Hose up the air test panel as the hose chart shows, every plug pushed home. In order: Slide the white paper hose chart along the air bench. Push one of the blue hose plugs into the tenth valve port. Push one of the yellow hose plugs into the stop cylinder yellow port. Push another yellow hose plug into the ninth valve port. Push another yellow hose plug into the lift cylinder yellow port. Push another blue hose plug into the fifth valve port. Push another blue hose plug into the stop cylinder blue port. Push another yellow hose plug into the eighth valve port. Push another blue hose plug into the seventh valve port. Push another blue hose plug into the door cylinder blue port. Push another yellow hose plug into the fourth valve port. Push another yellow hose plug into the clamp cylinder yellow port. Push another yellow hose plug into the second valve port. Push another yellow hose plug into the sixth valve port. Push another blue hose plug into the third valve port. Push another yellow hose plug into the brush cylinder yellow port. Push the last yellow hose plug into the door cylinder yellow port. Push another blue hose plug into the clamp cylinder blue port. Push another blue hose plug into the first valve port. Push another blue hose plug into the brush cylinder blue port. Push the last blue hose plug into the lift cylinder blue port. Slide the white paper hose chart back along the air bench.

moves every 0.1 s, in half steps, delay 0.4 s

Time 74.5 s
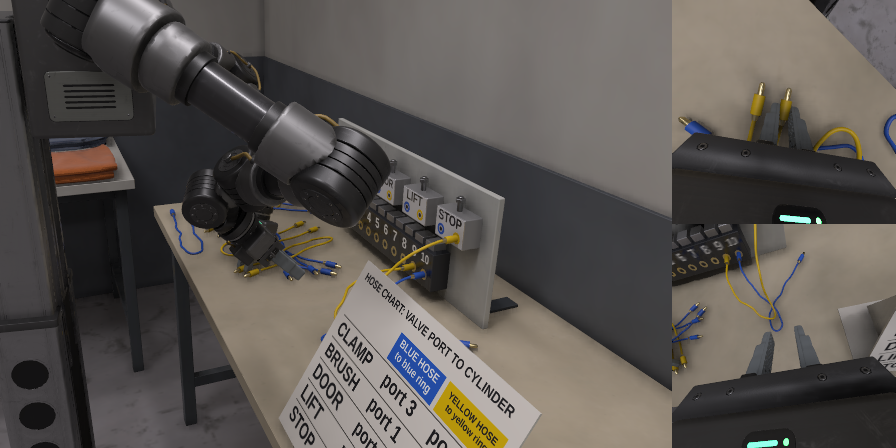C522 R485625505564571530543500410030e502561442 L447671599478594473422500563014e435566655

L500386500500494502500
L503378497500492502500
L508382492500488502500
L515382484498482500500
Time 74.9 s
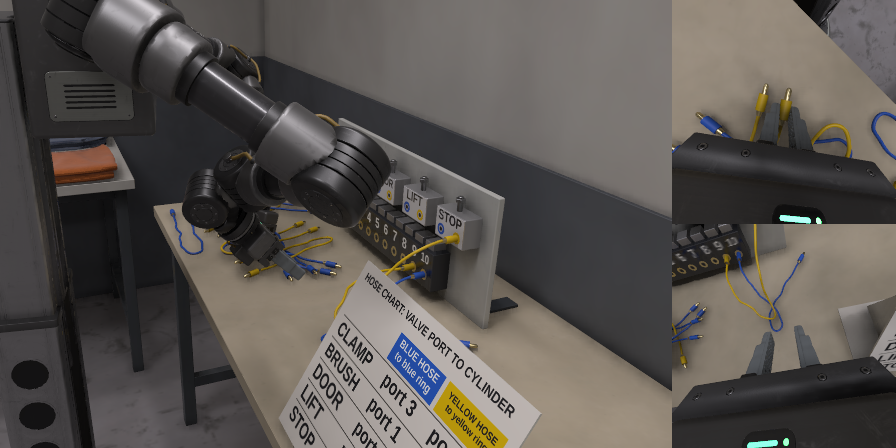C522 R485626505564571530543500410030e502561442 L447662598479594474422500562014e435562658

L519384479498476500500e512436516
L522392474500472502500e521436509
L526402471500468502500
L530418462500464502500
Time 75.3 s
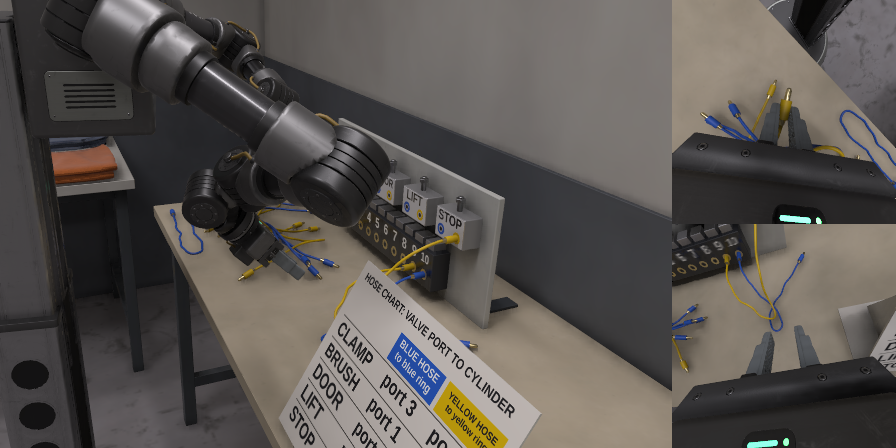C522 R485625505564571530543500410030e502561442 L449636597482594472417500555014e436548665

L532436455499462502500
L532452447498462500500
L531462441500460500500
L534470436500460500500
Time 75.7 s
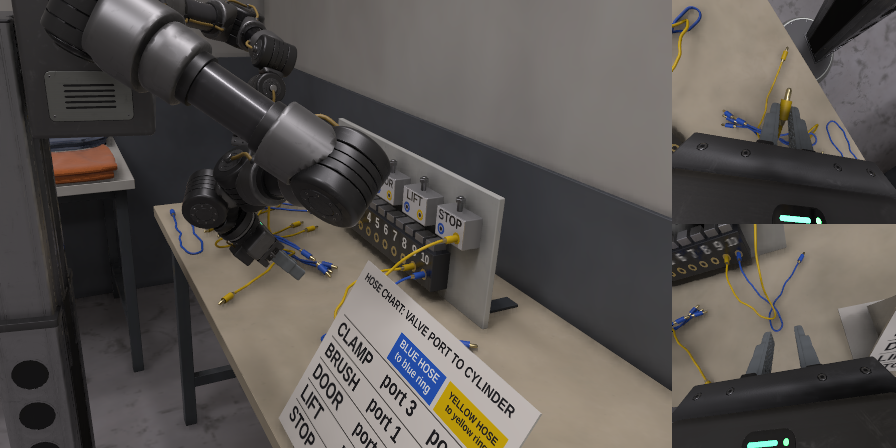C522 R485625505564571530543500410030e502561442 L454613591489594468406500535014e439535668

L538476435500460500500
L539482435500458500500
L541486434500458500500e562488433
L547492433500454498500e562486427
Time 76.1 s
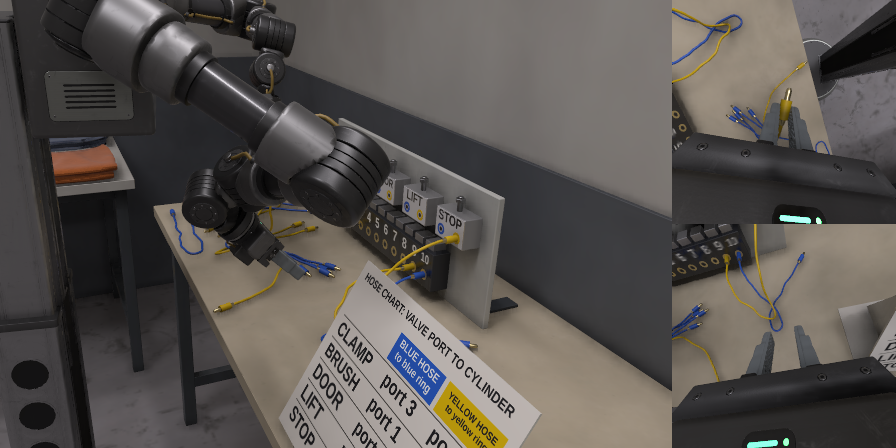C522 R485625505564571530543500410030e502561442 L461603580498594466400500506014e448530662

L554496433500450498500
L563498437500446500500e556480418
L571502445500442500500e551466415
L580506464500438500500e538476429
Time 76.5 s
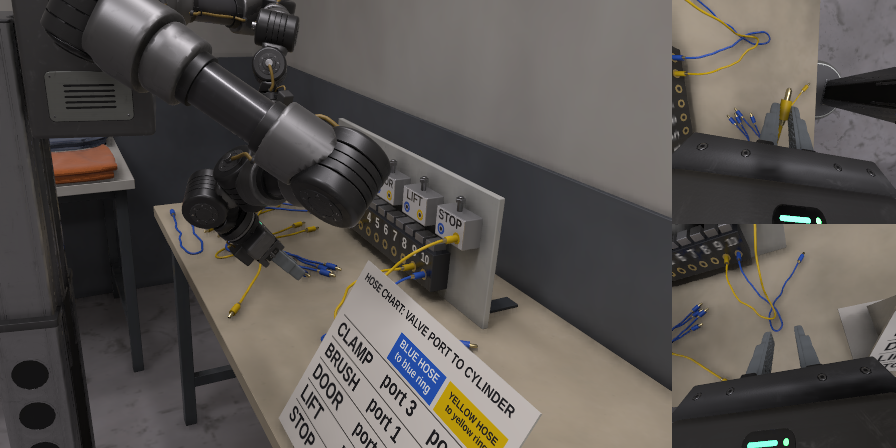C522 R485625505564571530543500410030e502561442 L470600565508594467403500474014e461528650

L585508485500436500500e525490444
L587510509500434500500e515498461
L589514525500434498500e510500475
L592518539500434498500
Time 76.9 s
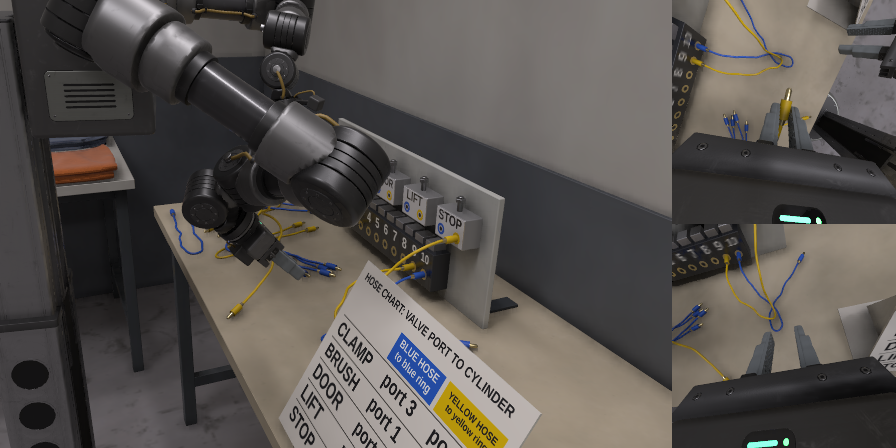C522 R485626505564571530543500410030e502561442 L485600552521594474422500437014e473523632

L592522547502434500500
L593528551502434500500
L592540554501436498500
L586554555500438498500
